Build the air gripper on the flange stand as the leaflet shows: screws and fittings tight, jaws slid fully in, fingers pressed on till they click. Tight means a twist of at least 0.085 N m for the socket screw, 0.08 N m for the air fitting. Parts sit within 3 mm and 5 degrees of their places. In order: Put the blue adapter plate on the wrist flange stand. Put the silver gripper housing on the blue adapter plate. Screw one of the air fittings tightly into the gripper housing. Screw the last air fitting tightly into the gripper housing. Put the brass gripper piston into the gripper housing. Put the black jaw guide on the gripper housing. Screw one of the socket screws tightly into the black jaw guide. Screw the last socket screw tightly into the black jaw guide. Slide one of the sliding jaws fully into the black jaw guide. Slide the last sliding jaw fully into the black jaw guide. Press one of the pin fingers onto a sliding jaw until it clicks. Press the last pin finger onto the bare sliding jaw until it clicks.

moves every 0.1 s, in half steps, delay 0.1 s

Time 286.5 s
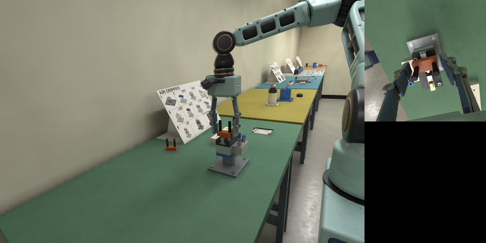C517 R530564411501600500419501559064e616478396

R498442500500502500500
R491440504500508500500
R476446520500528500500
R460458537500550500512e450476496
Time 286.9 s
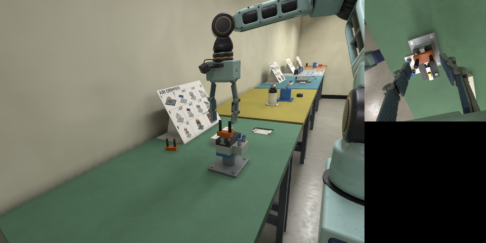C517 R529552412500600500423500563064e616474392

R441476554498572498500e425478506
R426494565500590500500e408484511
R421510568502598500500e405496516
R426522567502598500500e410510521
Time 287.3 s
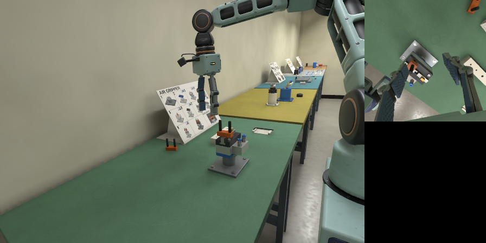C517 R518547422501600499462502593076e600470393

R430530566502598500500e416518522
R434536565502598500500e422526523
R437540561504598501500e424532522
R436544559504598501500e424538522
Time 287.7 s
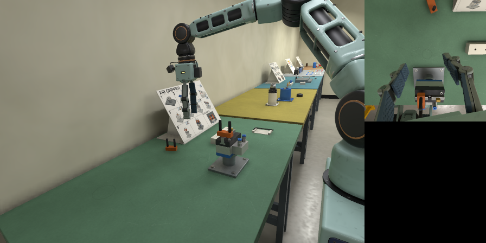C517 R502554438501600498544502590076e581474399

R437546559502598500500e425544520
R443548562502598500500e425550518
R445552561504600501500e427558516
R447560553504596501500
